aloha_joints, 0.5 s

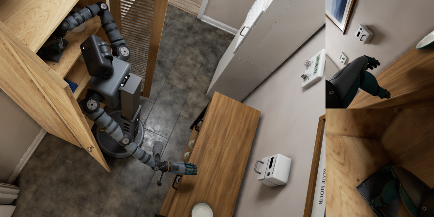R joints 121 37 -91 110 91 -70 47, 427 -22 1153, 3 1 -100, 86 51 4, 82, tips 15 -1 125, 21 95 126, 4 96 125, -12 96 122, -28 98 106. L joints -60 15 -114 11 -15 30 -55, -603 218 881, -66 -31 -68, 68 12 -72, 88, tips 15 4 125, 21 -99 126, 4 -98 125, -12 -99 122, -28 -99 105. Torso joints 743. Camera -346 549 2402, 4 -39 -92, -91 -39 13
[-1.045, 0.260, -1.993, 0.193, -0.255, 0.522, -0.964, 0.92, 0.015, 0.004, 0.125, 0.021, -0.099, 0.126, 0.004, -0.098, 0.125, -0.012, -0.099, 0.122, -0.028, -0.099, 0.105, 2.112, 0.638, -1.595, 1.913, 1.597, -1.216, 0.822, 0.85, 0.015, -0.001, 0.125, 0.021, 0.095, 0.126, 0.004, 0.096, 0.125, -0.012, 0.096, 0.122, -0.028, 0.098, 0.106, 0.743]

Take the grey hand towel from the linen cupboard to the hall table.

[-1.045, 0.260, -1.993, 0.193, -0.255, 0.522, -0.964, 0.92, 0.015, 0.005, 0.125, 0.021, -0.098, 0.125, 0.004, -0.098, 0.125, -0.012, -0.099, 0.122, -0.028, -0.100, 0.105, 2.110, 0.638, -1.596, 1.913, 1.595, -1.215, 0.821, 0.73, 0.015, 0.005, 0.124, 0.021, 0.091, 0.126, 0.004, 0.091, 0.125, -0.012, 0.089, 0.122, -0.028, 0.091, 0.109, 0.743]
